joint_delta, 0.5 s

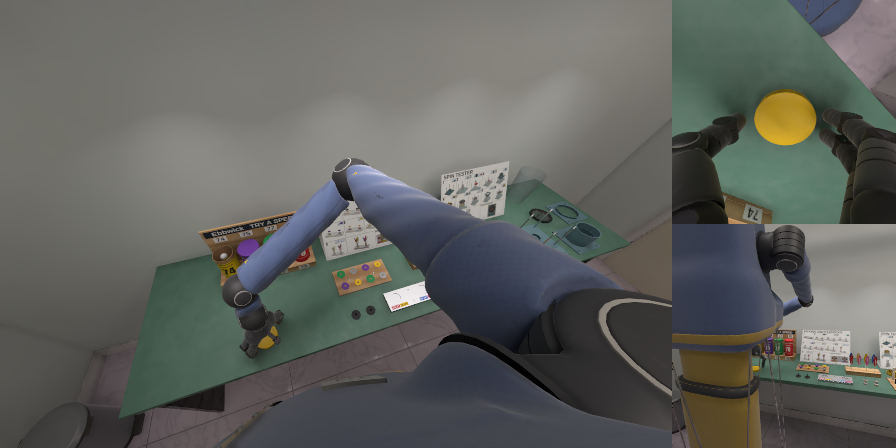R joints 73 2 -120 110 -63 -33 70, 446 152 30, 11 8 -99, -58 82 0, 100, tips 0 -62 177, 15 61 178, -15 61 178. Torso joints 903. Base. Camera 132 -26 936, 63 -20 -75, -30 -95 0

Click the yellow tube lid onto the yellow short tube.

R497501499497503498496501t500499500i500500500m500500500 B500500500
